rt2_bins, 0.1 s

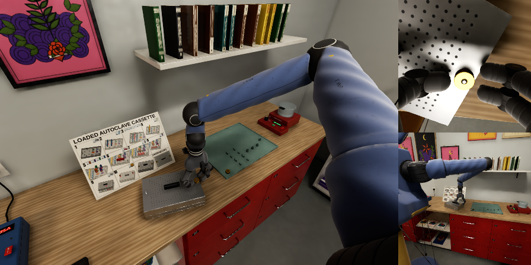R 649 -265 69, 0 0 -100, 25 -97 0, 32, tips 0 -28 158, 15 27 160, -15 27 160. Base. Camera 137 -44 755, 73 -34 -59, -42 -91 0

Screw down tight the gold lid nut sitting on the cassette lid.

0 128 128 128 128 128 148 200 128 128 128 128 128 128 128 128 128 128 128 128
